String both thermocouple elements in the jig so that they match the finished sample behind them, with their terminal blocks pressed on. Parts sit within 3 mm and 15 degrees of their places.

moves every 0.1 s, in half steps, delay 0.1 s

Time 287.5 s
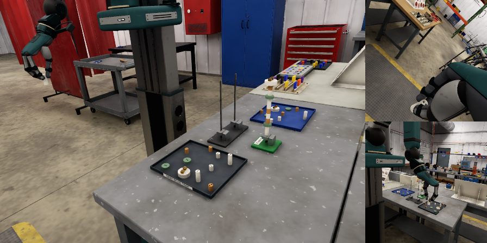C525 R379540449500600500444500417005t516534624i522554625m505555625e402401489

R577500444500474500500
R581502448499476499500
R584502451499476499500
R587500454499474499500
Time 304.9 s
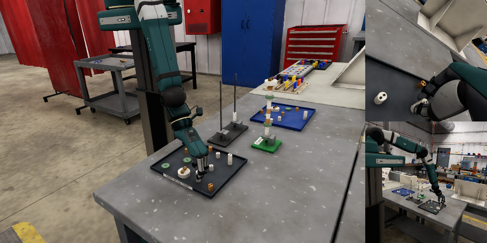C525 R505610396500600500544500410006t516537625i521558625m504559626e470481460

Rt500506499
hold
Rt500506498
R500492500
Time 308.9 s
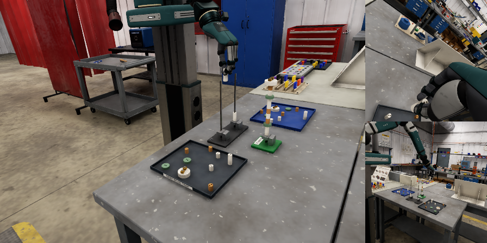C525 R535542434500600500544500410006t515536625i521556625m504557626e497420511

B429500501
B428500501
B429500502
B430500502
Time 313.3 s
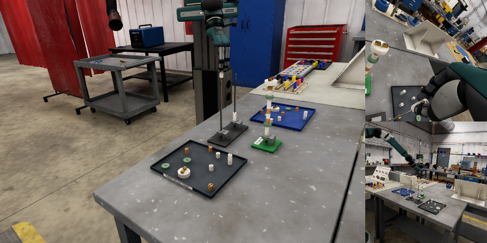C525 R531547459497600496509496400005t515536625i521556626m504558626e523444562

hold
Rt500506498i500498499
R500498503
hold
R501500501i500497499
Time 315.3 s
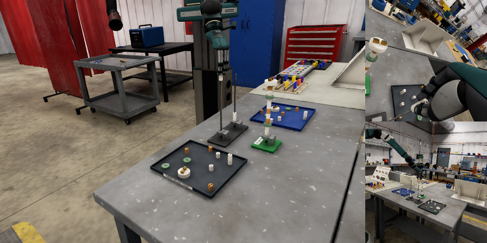C525 R531550459499600496506496400006t515536625i521556625m504558626e523447561

hold
R499504501
hold
R500502500
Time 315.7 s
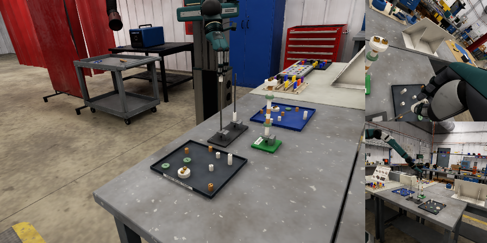C525 R531551459499600496506496400006t515536625i521556625m504558626e523447561

hold
R500502500
hold
hold
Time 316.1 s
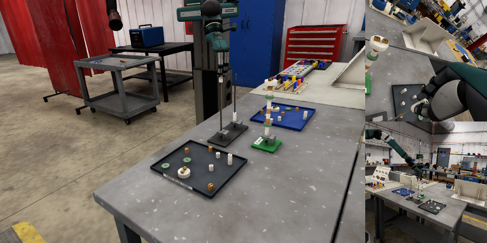C525 R531551459499600496506496400006t515536625i521556625m504558626e523448561

hold
R500502500
R500504500
R499508501
R499512501
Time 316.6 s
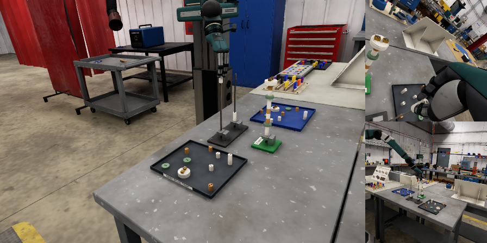C525 R531552459499600496506496400006t515536625i521556625m504558626e523448561

R500514500
R500516500
R500516500
R500516500
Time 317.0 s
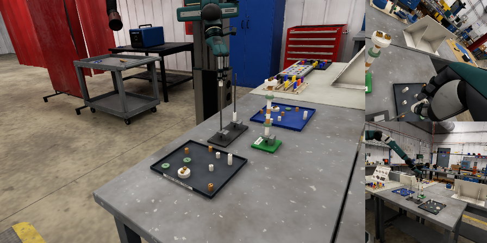C525 R531555459499600496506496400006t515536625i521556625m504558626e523451560

R500514500
R500516500
R500514500
R499512501
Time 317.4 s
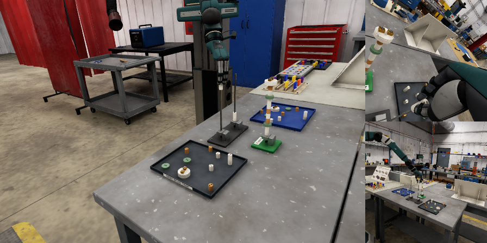C525 R531559459499600496506496400006t515536625i521556625m504557625e523454560

R499508501
hold
R500502500
hold
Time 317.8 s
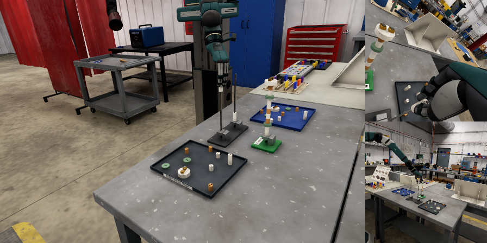C525 R531560459499600496506496400006t515536625i521556625m504558625e523455560

hold
hold
Rt501503499i500499499m500498499
Rt500501500i500499500m500499500
Rt500498500i500502500m500502500
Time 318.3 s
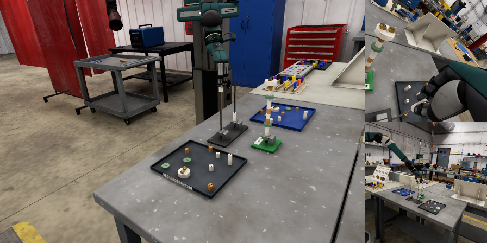C525 R531560459499600496506496400006t515535625i521556625m504558625e523455560

Rt500496500i500504500m500505500
Rt500490500i500511500m500510500
Rt500489500i500513500m500512500
Rt500492499i500509500m500507499
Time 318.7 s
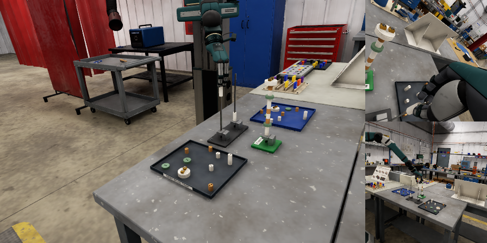C525 R531560459499600496506496400021t515529625i521564625m504565626e523455560

Rt500497499
hold
hold
hold
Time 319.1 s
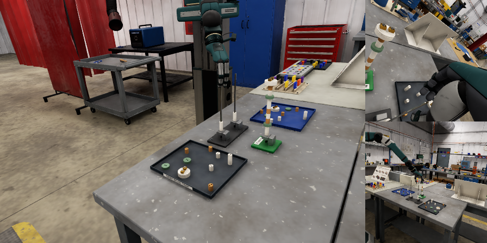C525 R531560459499600496506496400031t515524624i521570625m504570625e523455560

hold
hold
R500484500
R501466501
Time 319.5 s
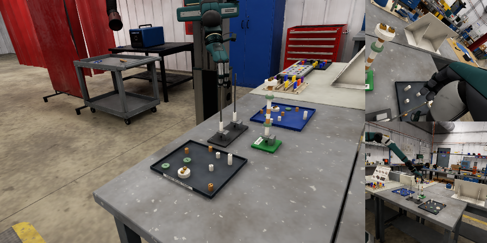C525 R531559459499600496506496400031t515524624i521570625m504570625e523454560

R504448504
R514440509501498499500
R538454522501494499500
R559476534501490499500t500499500i500501500m500501500
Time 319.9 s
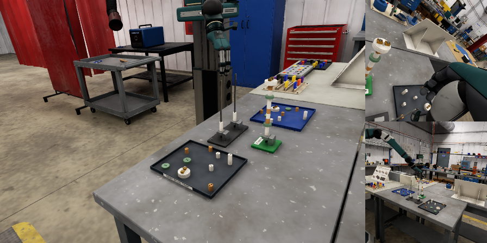C525 R535548461499600496508496400031t515524624i521570625m504570625e524443562

R570490543503488500500
R572496544503488500500
R572500544501488499500
R573500543500488500500
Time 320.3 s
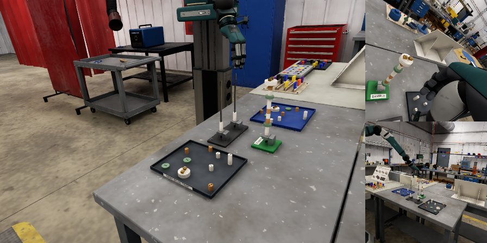C525 R550547470500600496517497401033t515523624i521571625m504571625e531436565

R575500544500488500500
R573500546501488499500t500499500m500501500
R570500552503488500500
R569500556503486500500i500501500
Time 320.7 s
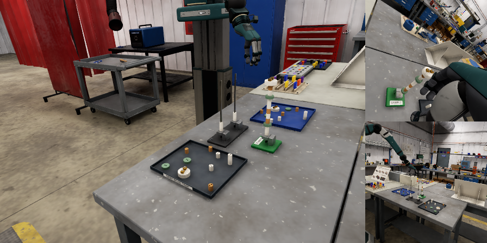C525 R565547480500600497526497403034t515522624i521571625m504571625e539432568

R566498559500486500500
R562498560500486500500
R562500560503488500500
R563502561503488500500t500499500m500501500
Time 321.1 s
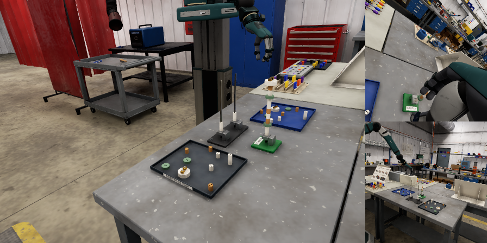C525 R578547493500600497536498407034t515522624i521572625m504572625e545427573

R563504561501486499500
R559512560500486500500i500501500
R545536543500490500500
R529564527503494500500t500499500
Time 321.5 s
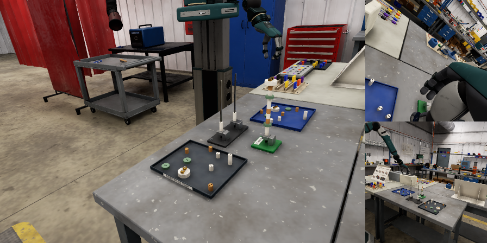C525 R590550505500600498544498410036t515522624i521573625m504573625e552427576

R515578513
R504584504
R500584503
R500582503i500501500m500501500
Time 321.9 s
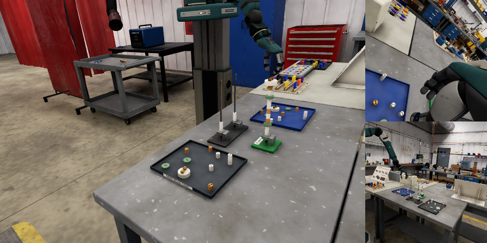C525 R592568506500600499545499411037t515521624i521573625m504573625e555440571

R500582500500500500500
R500584500t500499500
R500586500
R500582500500500500500
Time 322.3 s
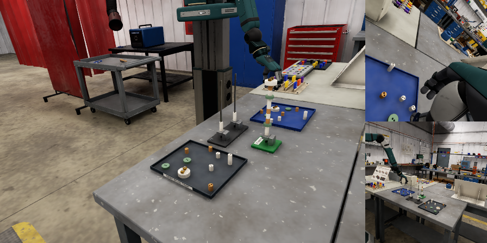C525 R592587506500600499545500411038t515520624i521574625m504574625e557457568

R499572499
R499562499
R499546501
R499530501
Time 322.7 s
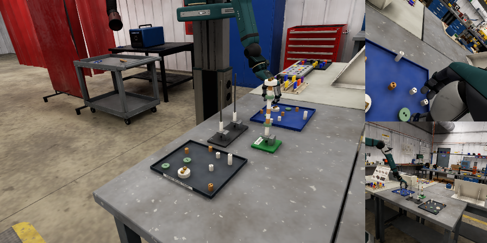C525 R592600506500600500545500411038t515520624i521574625m504574625e557470568

R500514500
hold
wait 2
R499504499
R497510500t501500500i500499500
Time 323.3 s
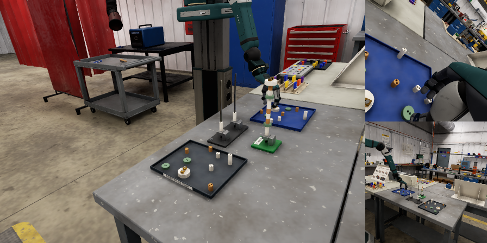C525 R592602506500600499545500411038t515520624i521574625m504574625e557473568

R497518500500502500500
R496522499
R496524499t500504500i500498500m500499500
R497528500t500499500i499500500m500501500
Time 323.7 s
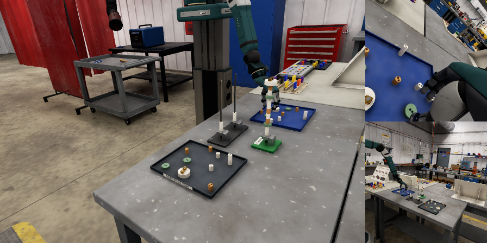C525 R591606506500600500545500410038t515520624i521573625m504574625e556477568

R499528501t500503500i500498500m500499500
R499528501t500500501i500499500m500498500
R499524499t500503500i500498500m500499500
R500520500t500506499i500496499m500499500
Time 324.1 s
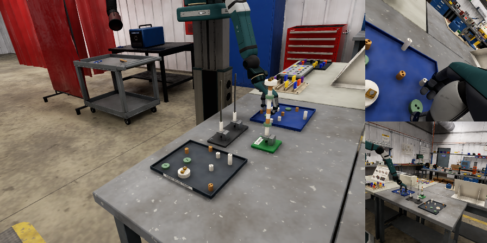C525 R591613506500600500544500410034t515522624i521571625m504572625e556484569

R500514500t500499500i500501500m500500501
R500510500
hold
R499502501t500499500
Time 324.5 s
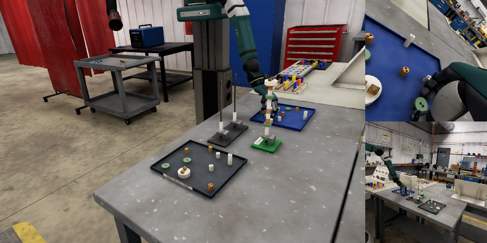C525 R591615506500600500544500410034t515523624i521571625m504572626e555487570

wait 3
Rm500499499
R499502501
hold
R499502501
hold
Rt499499500
Rt499503500i500495500m500496500
hold
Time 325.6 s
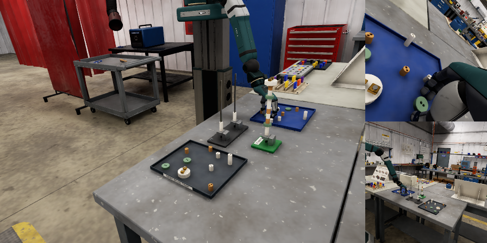C525 R591615506500600499544500410033t515523624i521572625m504570625e555487570

Rt500504500
Rt500504501i500494500m500496501
Rt500504500
Rt500505500i500494500m500496500
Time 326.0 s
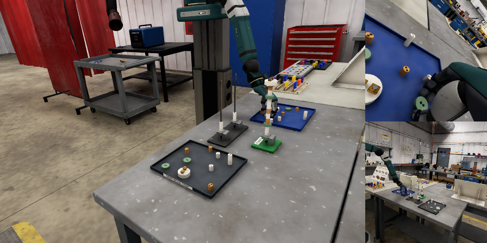C525 R591615506500600500544500410024t515526625i521566626m504565626e555487570

Rt500501500i500499500m500494500
Rt500503499i500497499m500499499
R500500500t501508498i500495498m500499499
R499496501
R500490500t501509498m500498499
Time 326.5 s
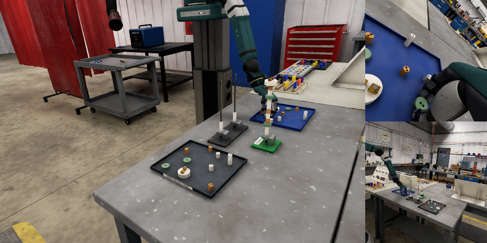C525 R591615506500600500544500410022t515527624i521564625m504564625e555486570

R501484499t501508498
R501482499
R500482500i499495499
R499484499
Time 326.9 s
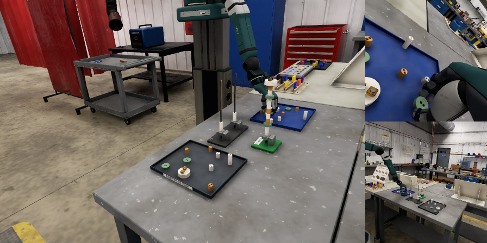C525 R591612506500600500544500410021t515528624i522564625m504564625e556482569

R499486499
R499490501
hold
hold
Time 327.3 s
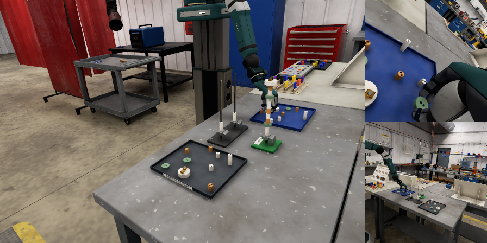C525 R591610506500600499544500410021t515528624i521565626m504564625e556480569

R500498500
hold
hold
R500484500
